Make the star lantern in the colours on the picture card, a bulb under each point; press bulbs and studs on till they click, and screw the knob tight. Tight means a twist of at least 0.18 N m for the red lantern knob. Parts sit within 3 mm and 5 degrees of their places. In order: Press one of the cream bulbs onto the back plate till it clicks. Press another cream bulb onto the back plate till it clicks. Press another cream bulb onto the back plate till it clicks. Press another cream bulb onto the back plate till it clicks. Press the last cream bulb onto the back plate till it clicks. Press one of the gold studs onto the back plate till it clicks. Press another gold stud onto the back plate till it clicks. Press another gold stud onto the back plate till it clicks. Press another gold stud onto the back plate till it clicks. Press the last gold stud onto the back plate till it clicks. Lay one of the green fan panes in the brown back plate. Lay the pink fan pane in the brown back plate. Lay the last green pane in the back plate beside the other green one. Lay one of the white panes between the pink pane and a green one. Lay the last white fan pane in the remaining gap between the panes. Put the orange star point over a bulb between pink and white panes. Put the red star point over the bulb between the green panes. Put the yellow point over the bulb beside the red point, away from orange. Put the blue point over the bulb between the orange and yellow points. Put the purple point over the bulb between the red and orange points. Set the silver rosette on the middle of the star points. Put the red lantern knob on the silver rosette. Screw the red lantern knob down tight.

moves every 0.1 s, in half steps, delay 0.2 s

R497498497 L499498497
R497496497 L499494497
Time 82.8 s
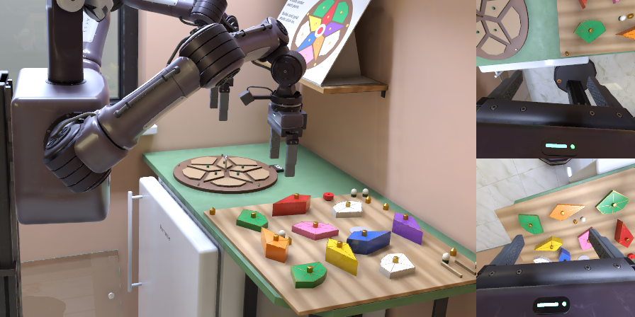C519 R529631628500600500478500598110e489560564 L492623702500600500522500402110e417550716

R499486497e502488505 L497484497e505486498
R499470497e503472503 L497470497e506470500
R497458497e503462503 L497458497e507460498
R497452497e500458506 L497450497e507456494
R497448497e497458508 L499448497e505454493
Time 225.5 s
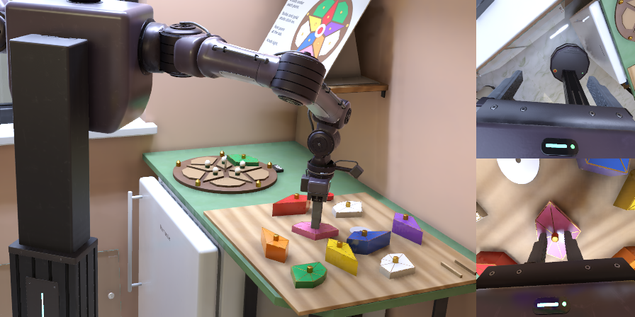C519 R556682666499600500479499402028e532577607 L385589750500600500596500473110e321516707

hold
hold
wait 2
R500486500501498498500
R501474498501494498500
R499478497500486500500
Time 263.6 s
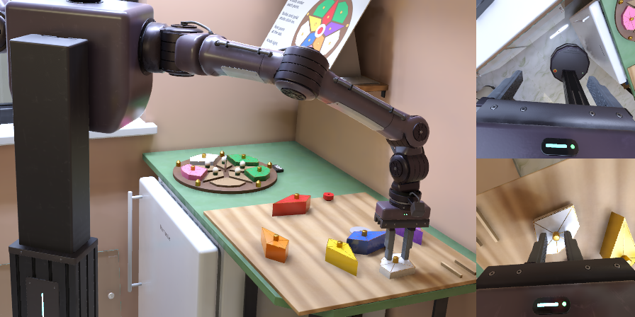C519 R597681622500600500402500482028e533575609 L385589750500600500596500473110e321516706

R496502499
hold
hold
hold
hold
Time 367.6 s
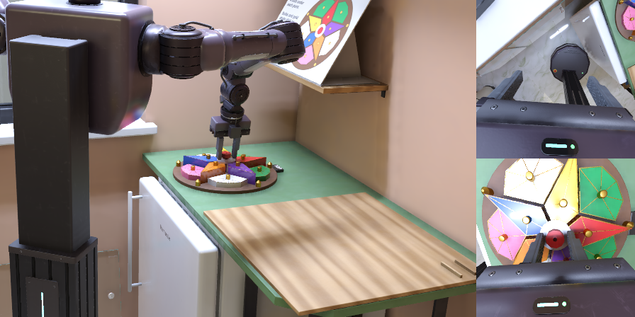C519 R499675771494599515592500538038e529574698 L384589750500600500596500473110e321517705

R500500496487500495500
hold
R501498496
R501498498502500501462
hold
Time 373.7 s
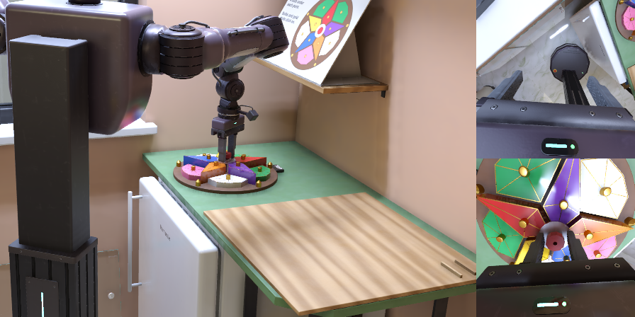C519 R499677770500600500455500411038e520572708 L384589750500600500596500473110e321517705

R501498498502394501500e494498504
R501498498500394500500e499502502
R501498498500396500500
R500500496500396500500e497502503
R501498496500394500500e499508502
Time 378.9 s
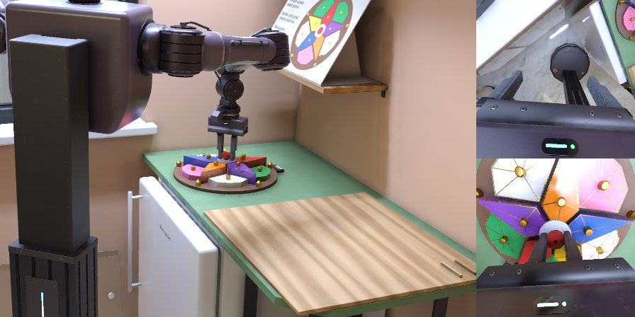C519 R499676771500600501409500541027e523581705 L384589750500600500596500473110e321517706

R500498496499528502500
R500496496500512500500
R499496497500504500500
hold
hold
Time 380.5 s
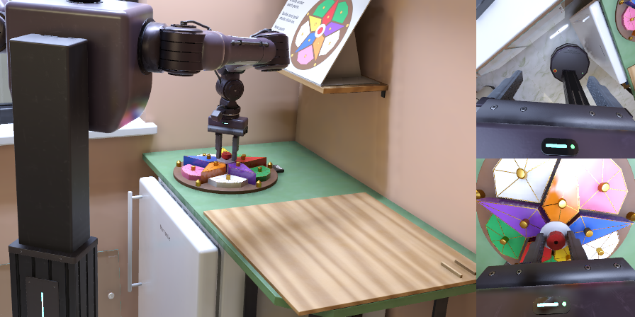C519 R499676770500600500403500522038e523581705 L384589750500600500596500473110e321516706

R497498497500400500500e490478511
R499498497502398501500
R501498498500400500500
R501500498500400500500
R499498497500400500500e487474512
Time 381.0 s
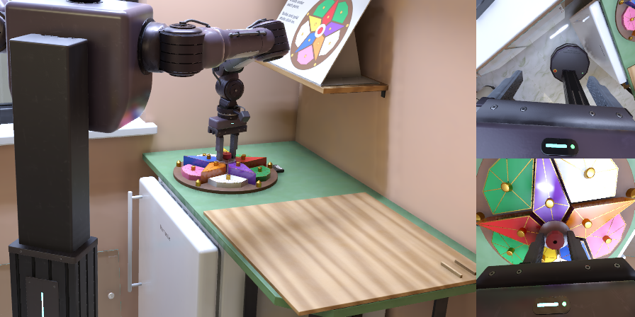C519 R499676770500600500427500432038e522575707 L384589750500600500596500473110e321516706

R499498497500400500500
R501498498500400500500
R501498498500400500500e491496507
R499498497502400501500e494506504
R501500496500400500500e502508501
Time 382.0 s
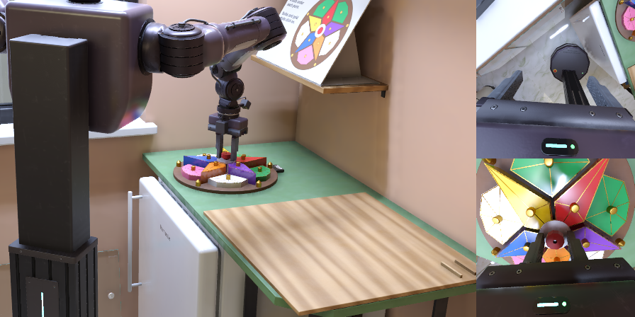C519 R499676770500600499590500457038e519569709 L384589750500600500596500473110e321516706

R501498498500400500500e497504503
R501498498500398500500e497502503
R499500497500400500500e499504502
R499498497500400500500
R499498497500398500500e497502503
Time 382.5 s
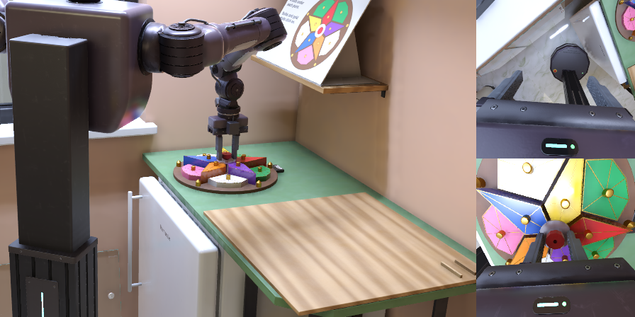C519 R499676770501600500586500551038e519569709 L384589750500600500596500473110e321517706

R499500497500402500500
R501500496500416500500
R500496500500432500462
R500498500500454500500
R501500498500472500500
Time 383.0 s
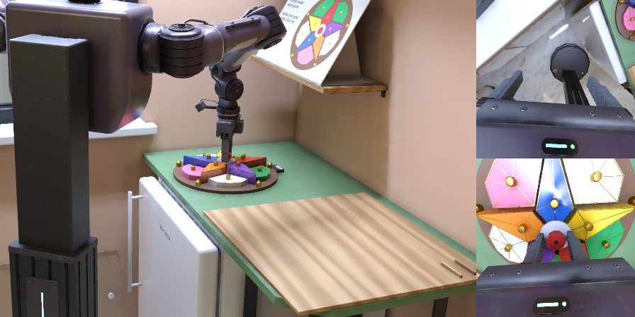C519 R499676770501600500512500599038e518567709 L384589750500600500596500473110e321517706

R499498497
R499498497500498500500
hold
hold
hold
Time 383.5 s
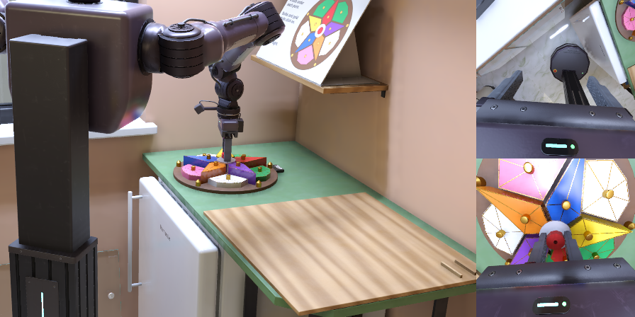C519 R499676771501600500487500599028e517565710 L384589750500600500596500473110e321517706

hold
R501498498500530500500
R501498498500564500500
R499498497500586500500
R499498497502600501500
R499496497500606500500
R499496497500608500500
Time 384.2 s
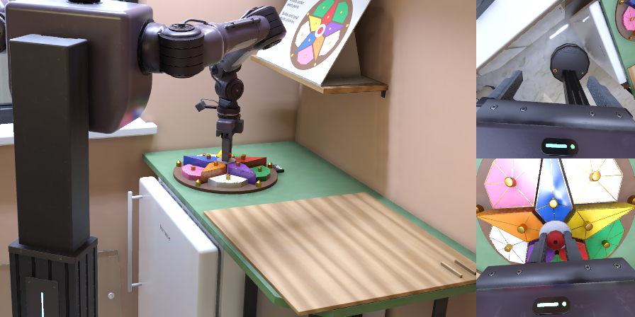C519 R499676771501600500529500596027e519569709 L384589750500600500596500473110e321517706

R498496499500608500500
R500496500500606500500
R500496500500606500500
R500496500500608500500
R499496497500608500500
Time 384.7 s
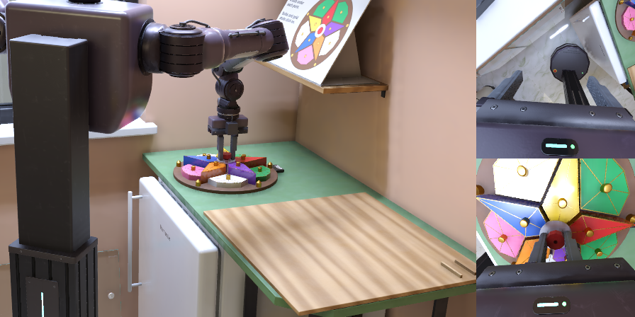C519 R499676770500600499597500524027e521576707 L384589750500600500596500473110e321517706

R499496497501606498500e497512501
R499496497500606500500e497502503
R499496497500608500500e497504503
R501496496501608498500e497500503
R501496496500606500500e497500503
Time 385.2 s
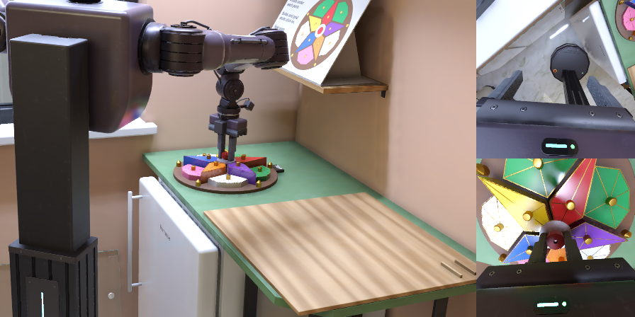C519 R499676770499600499570500429027e522580706 L384589750500600500596500473110e321517706

R501496496500606500500e497498503
R501496496500608500500
R501496496500608500500e497500503
R501496496500608500500
R501496496500606500500e496502505
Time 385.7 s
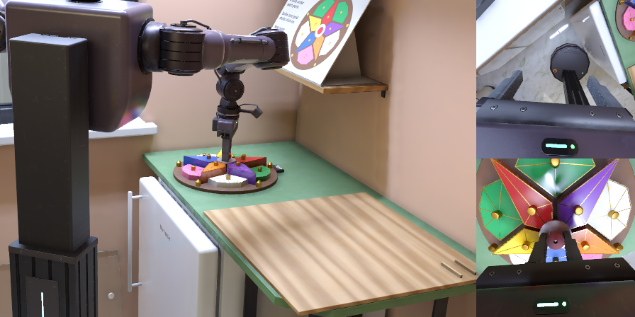C519 R499677771499600500475500403027e523581705 L384589750500600500596500473110e321516706

R500496496500608500500
R500498496500608500500e495502507
R500496496500606500500
R500498496500606500500e494514504
R500498496500604500500
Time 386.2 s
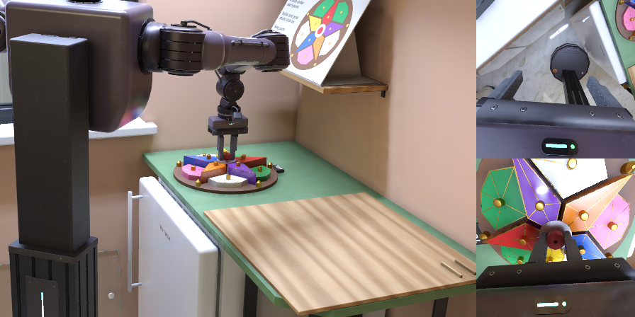C519 R499677771500600501404500473027e523581705 L384589750500600500596500473110e321517706

R500498496500588500500
R500498496500568500515
R500496496500548500511
R500496494500530500500
hold
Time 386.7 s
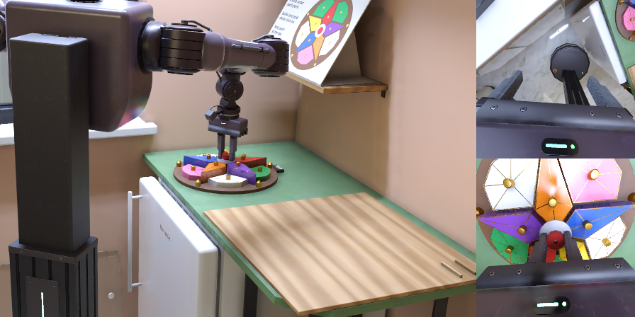C519 R499677771501600501418500557027e523586704 L384589750500600500596500473110e321516706

R499500497
R498500499500500500500
hold
hold
hold
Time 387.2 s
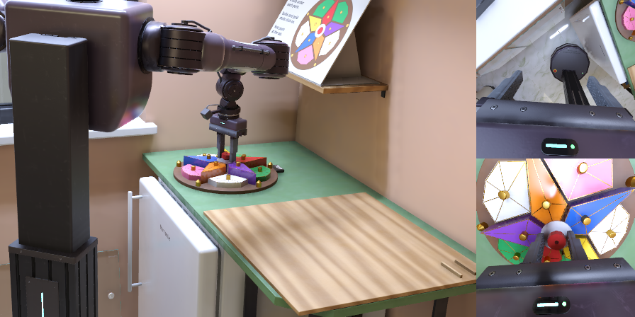C519 R499676770501600500426500568038e523586704 L384589750500600500596500473110e321516706

hold
R501498498500470500500e495490507
R501498498500436500500
R499498497500414500500
R498498499499402502500e491472512
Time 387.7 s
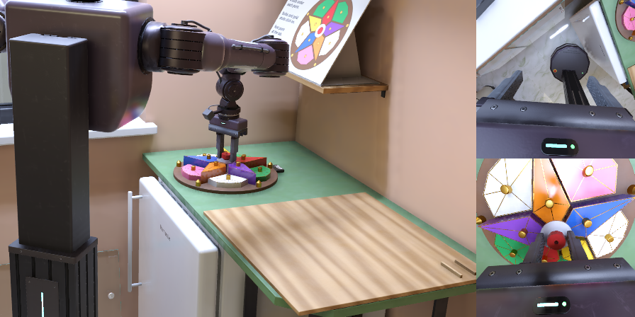C519 R499677770501600500416500555038e523586704 L384589750500600500596500473110e321516706

R501498498500396500500e491460514
R501498498502394501500
R499498497500394500500
R499498497500396500500
R499498497500396500500
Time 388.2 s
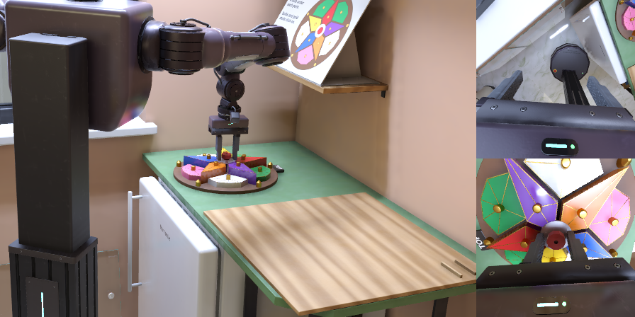C519 R499677770499600500407500462038e522578706 L384589750500600500596500473110e321516706

R499498497500394500500
R501496498500394500500
R501498498500396500500e484476513
R498498499502396501500
R499498497502396501500
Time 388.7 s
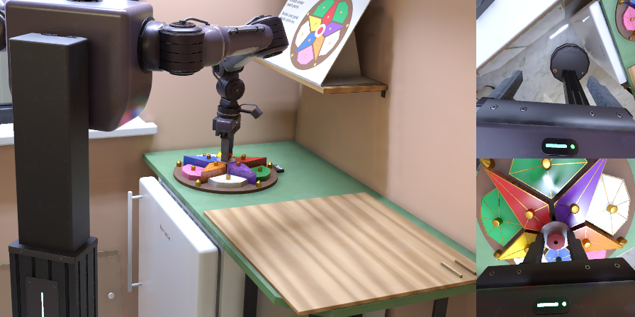C519 R499676770499600499484499401038e521573708 L384589750500600500596500473110e321516706

R499498497500394500500e493494506
R499498497500394500500
R501498498500396500500e493500506
R501498498501396498500e502506501
R500502496500396500500e502506501
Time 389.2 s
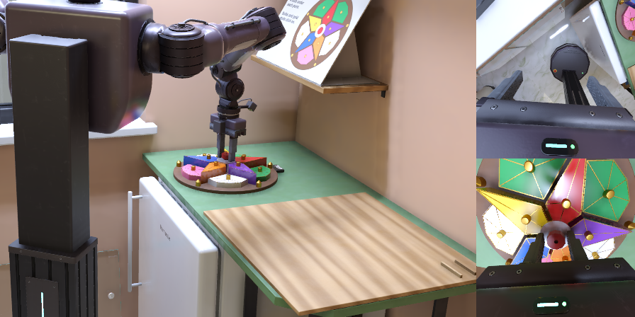C519 R499676771500600499576500435038e518568709 L384589750500600500596500473110e321517706

R500500496500394500500e497502503
R501496498500394500500e499500502
R501498498500396500500e497502503
R501498498500396500500e497502503
R499498497500394500500e497502503
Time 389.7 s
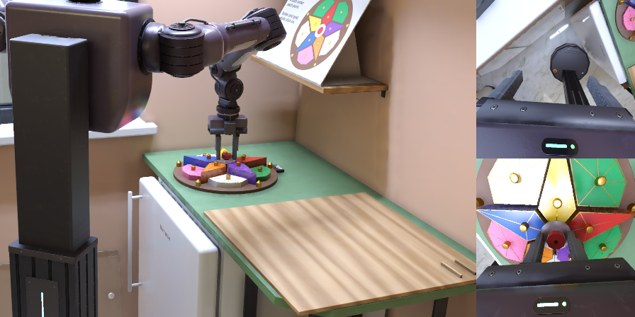C519 R499676771501600499595500530038e518569709 L384589750500600500596500473110e321516706

R500500496500394500500e497500503
R501500496500398500500e497502503
R501498498500414500500
R501498498500432500462
R498498499500454500500
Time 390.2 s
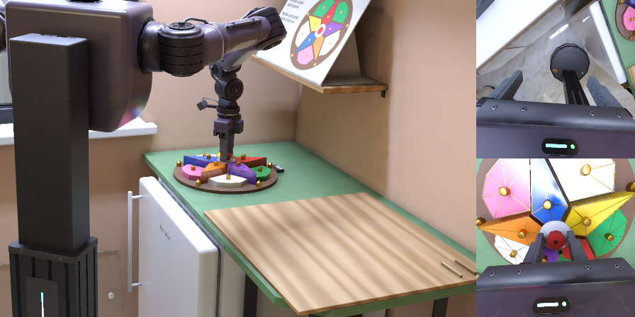C519 R499676771501600500528500596038e519568709 L384589750500600500596500473110e321516706

R499498497500472500500
R501498498500486500500
hold
hold
hold
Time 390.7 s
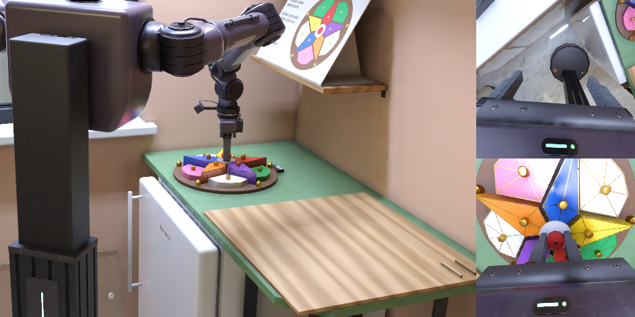C519 R499676771501600500496500600027e518566710 L384589750500600500596500473110e321516706

hold
R501498498500532500500
R501498498500564500500
R501498496500586500500
R503498497502600501500
R501498496500606500500
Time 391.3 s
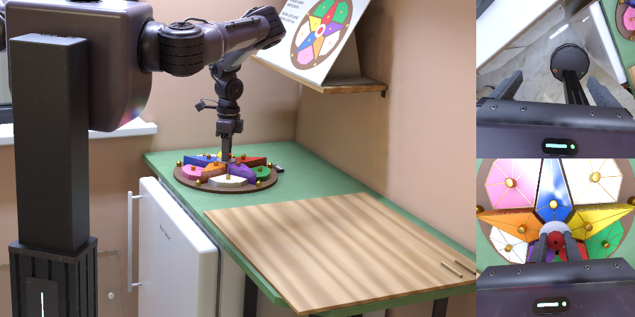C519 R499676771501600500528500596027e518568709 L384589750500600500596500473110e321516706

R501496496500608500500
R501498496500608500500
R501498496500608500500
R501498496500606500500
R500496496500606500500
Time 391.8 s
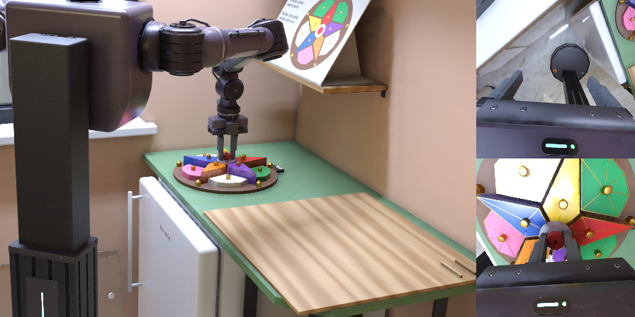C519 R499676771500600499597500526027e521575707 L384589750500600500596500473110e321516706

R499496497500606500500
R499496497500608500500e496508505
R499496497500608500500e496500505
R499496497500606500500e495500507
R499496497500606500500
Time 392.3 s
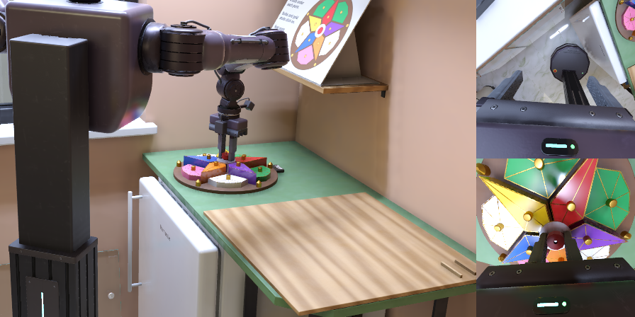C519 R499676770499600500571500430027e522580706 L384589750500600500596500473110e321517706

R499496497500608500500e493496506
R499496497500608500500
R499496497500606500500e495500507
R499496497500606500500
R499496497500608500500e496502505
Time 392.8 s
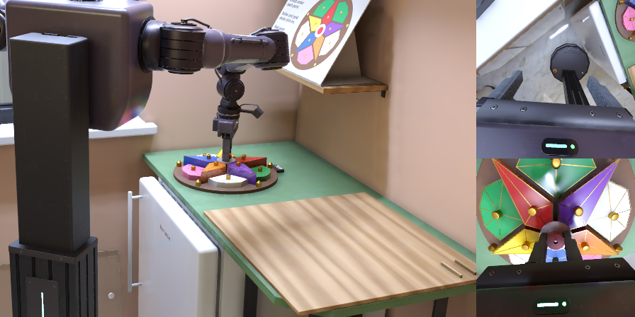C519 R499677770499600500476500403027e523581705 L384589750500600500596500473110e321516706

R499496497500608500500
R499496497500608500500e495502507
R499496497500608500500e493498508
R499496497500606500500e493498508
R501496498500606500500
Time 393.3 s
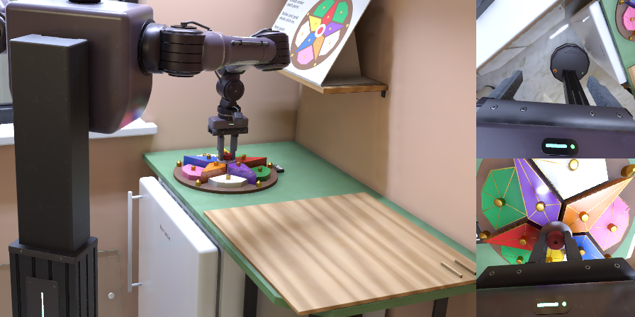C519 R499677770500600501404500471027e523581705 L384589750500600500596500473110e321517706

R501496498500604500500e497514501
R501496498500590500500
R501496498500570500515
R501496498500546500511
R501498498500528500500
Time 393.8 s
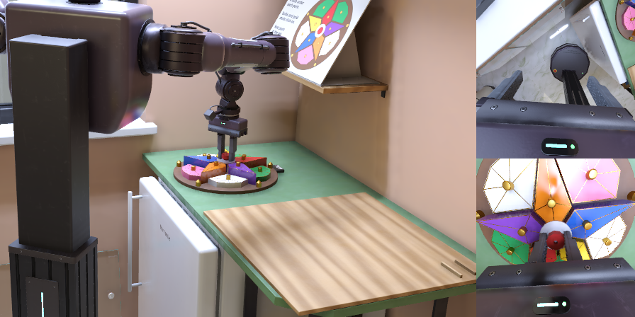C519 R499677770500600500420500560027e523583704 L384589750500600500596500473110e321517706

R501498498500514500500
hold
hold
hold
hold
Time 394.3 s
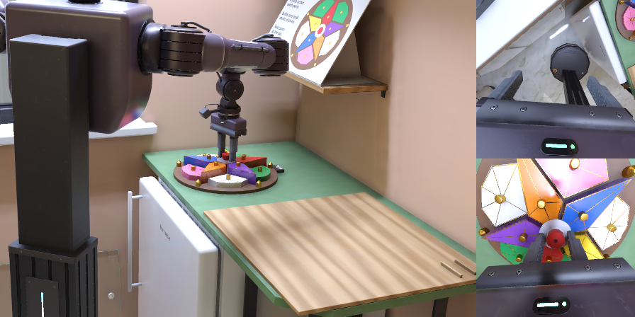C519 R499676771501600501433500574038e523585704 L384589750500600500596500473110e321517706

hold
R500500496500468500500
R499500497500436500500e495484509
R498498499500416500500
R499498497500404500500
R501498498500402500500
R501498496500400500500
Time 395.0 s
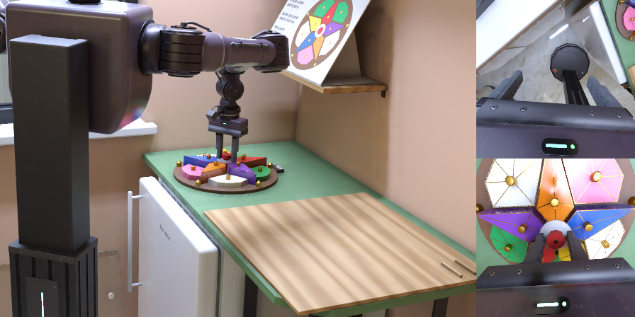C519 R499677771500600500408500540038e523582705 L384589750500600500596500473110e321517706

R500498496500400500500e491478512
R500498496500400500500
R498498499500400500500
R498500499500400500500
R499498497500400500500e489478513
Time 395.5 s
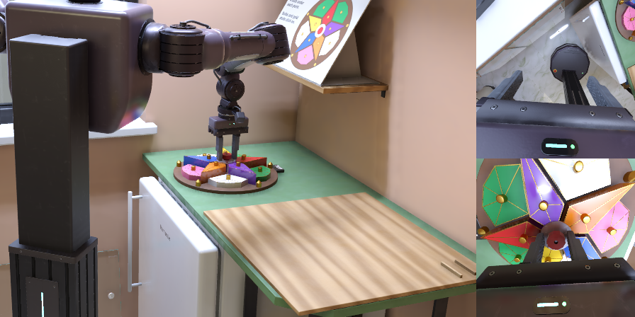C519 R499676770500600500415500447038e522577706 L384589750500600500596500473110e321517706

R500498496500400500500
R499498497500400500500
R501496498500400500500
R501496496500400500500
R500498496502400501500e492496505
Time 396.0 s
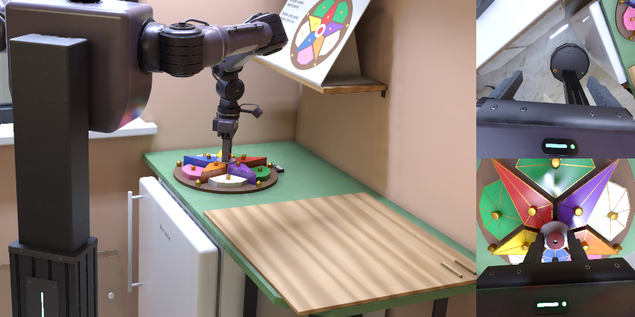C519 R499677770499600499496499400038e520571708 L384589750500600500596500473110e321516706

R499498497502400501500e494502504
R501500498500400500500e496504505
R501498498500400500500e497502503
R501498496500398500500e494502504
R501498498500400500500e499508502
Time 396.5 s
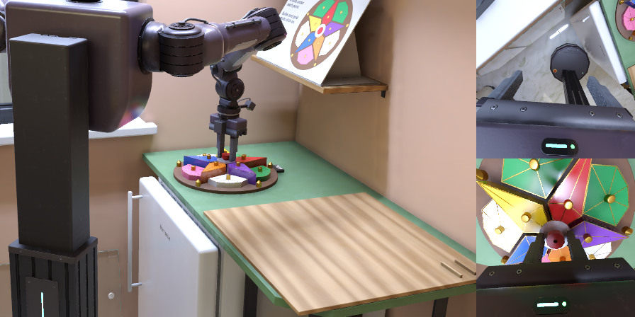C519 R499676770500600499580500440038e519569709 L384589750500600500596500473110e321516706

R501498498500400500500
R501500498500400500500e497500503
R498496499502400501500e494504504
R500498496500400500500e497502503
R501498498500400500500e497506503
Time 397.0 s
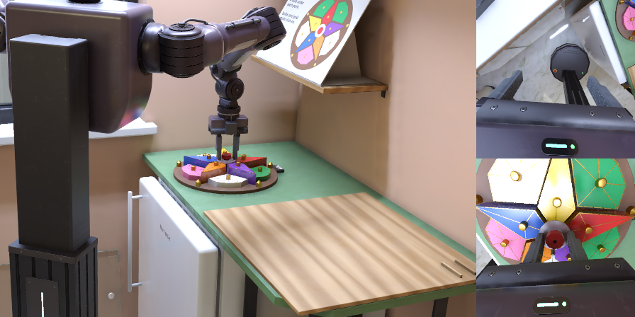C519 R499676771501600500595500533038e518568709 L384589750500600500596500473110e321517706

R499500497500400500500e497506503
R499500497500402500500e497500503
R499498497500414500500
R501498498500432500462
R501498498500454500500
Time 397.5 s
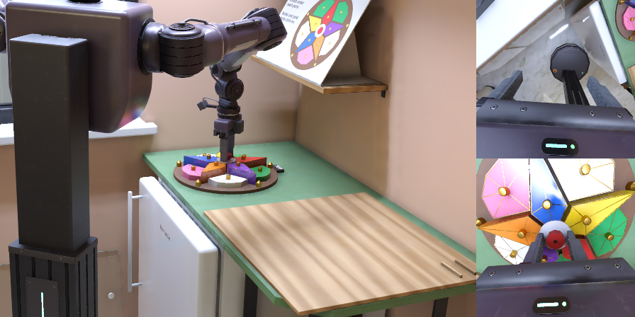C519 R499676771501600500527500596038e519568709 L384589750500600500596500473110e321517706

R499498497500472500500
R499498497500486500500
hold
hold
hold
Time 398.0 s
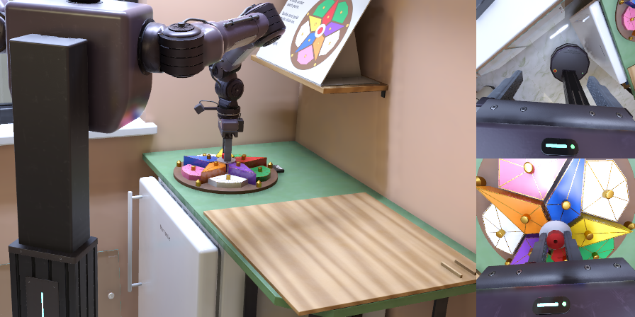C519 R499676771501600500487500599027e518566709 L384589750500600500596500473110e321517706

hold
R499498497500532500500
R499498497500566500500
R499498497500586500500
R499498497500600500500
R499498497500606500500
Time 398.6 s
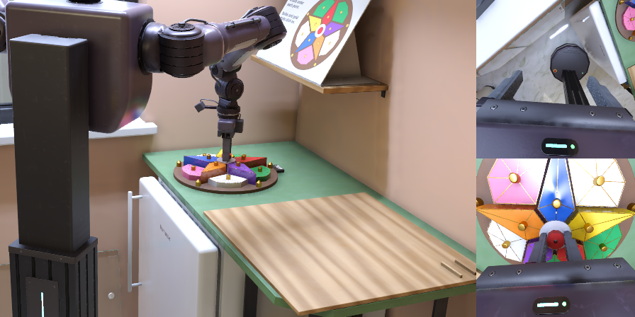C519 R499676771501600500520500598027e518568709 L384589750500600500596500473110e321517706

R499498497500606500500
R499498497500606500500
R499498497500606500500
R499498497500606500500
R499498497500608500500
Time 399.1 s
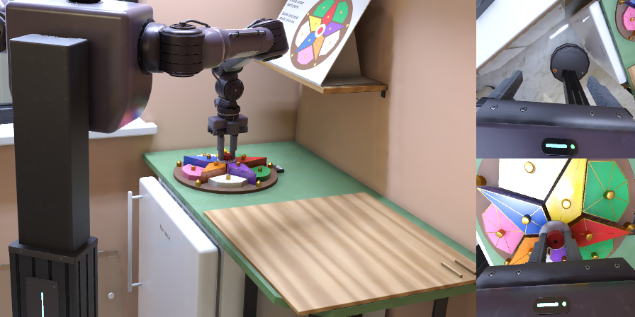C519 R499676770501600499594500534027e521575707 L384589750500600500596500473110e321517706

R499498497500608500500
R499498497500606500500e497508503
R500498496500606500500e497500503
R500498496500606500500e497498503
R500498496500606500500
